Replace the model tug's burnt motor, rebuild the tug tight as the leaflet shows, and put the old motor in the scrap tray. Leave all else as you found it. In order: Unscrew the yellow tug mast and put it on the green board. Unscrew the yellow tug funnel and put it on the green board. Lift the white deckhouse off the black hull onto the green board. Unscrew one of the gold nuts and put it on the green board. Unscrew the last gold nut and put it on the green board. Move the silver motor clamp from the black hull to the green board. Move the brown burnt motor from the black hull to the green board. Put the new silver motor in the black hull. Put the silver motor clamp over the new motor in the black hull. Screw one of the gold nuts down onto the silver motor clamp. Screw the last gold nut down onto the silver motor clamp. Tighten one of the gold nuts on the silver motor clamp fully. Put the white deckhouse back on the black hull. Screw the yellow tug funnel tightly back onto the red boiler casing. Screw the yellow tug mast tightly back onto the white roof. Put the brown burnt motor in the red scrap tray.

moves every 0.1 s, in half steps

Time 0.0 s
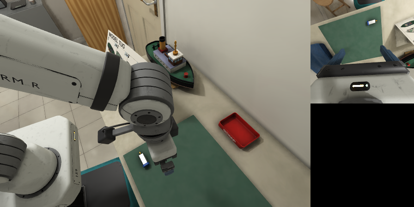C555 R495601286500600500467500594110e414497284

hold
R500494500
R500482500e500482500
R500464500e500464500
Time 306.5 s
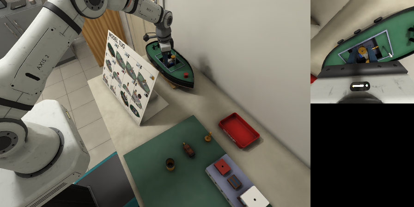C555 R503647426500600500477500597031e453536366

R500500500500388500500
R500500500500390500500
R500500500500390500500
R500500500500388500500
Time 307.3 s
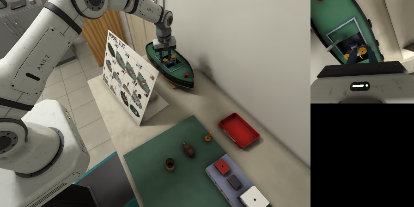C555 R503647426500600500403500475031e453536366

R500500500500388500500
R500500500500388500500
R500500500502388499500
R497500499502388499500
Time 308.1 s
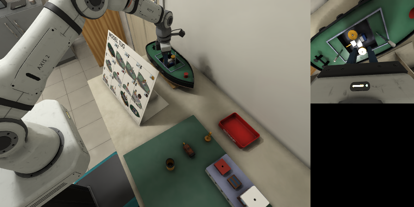C555 R503647426500600500519500402031e453536366

R500498500500458500500
R500498500502484499500
R500500500
R500500500500500500485
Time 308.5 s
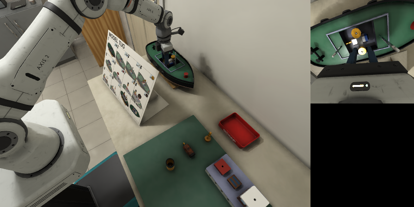C555 R503647426500600501532500405031e453536366

hold
hold
hold
R498500501500506500500
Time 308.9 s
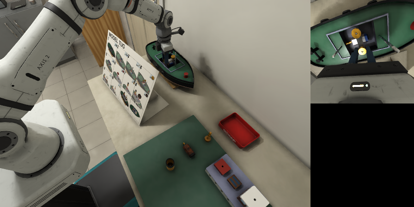C555 R503647426500600500532500405024e453536366

R498500501500528500500
R498500501500554500490
R498500501500582500500
R498500501500602500500
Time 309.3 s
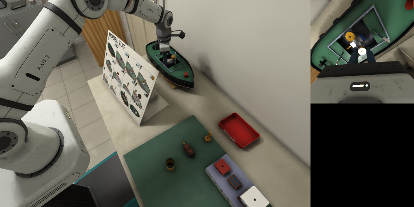C555 R503647426500600500489500401024e453536366

R498500501500610500500
R498500501500612500500
R499500503500614500500
R499500503500614500500
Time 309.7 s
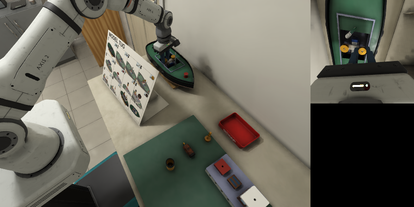C555 R503647426500600500421501439024e453536366

R499500503500614500500
R499500503500612500500
R501500504500612500500
R501500504500614500500
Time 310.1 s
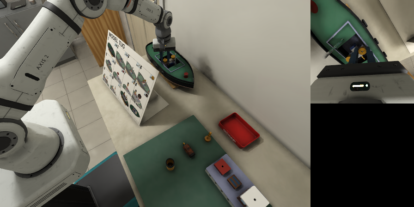C555 R503647426501600500401501513024e453536366

R501500504500614500500
R501500504500614500500
R503500503500612500500
R503500503500612500500
